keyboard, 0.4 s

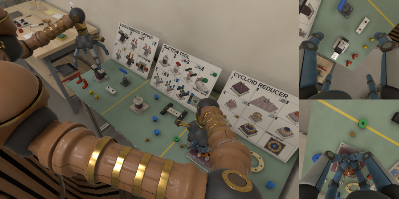R 188 825 448, 0 100 0, 89 0 45, 11, tips 0 -17 177, 15 0 177, 0 14 177, -16 0 177. L -416 686 1018, 0 100 0, 59 0 -81, 195, tips 0 110 179, 110 0 179, 0 -110 179, -110 0 179. Base. Camera 900, -4 73 68, 100 6 0

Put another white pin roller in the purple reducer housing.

R> z5 thumb 0 -5 0 index 6 0 1 middle 0 6 1 ring -5 0 1
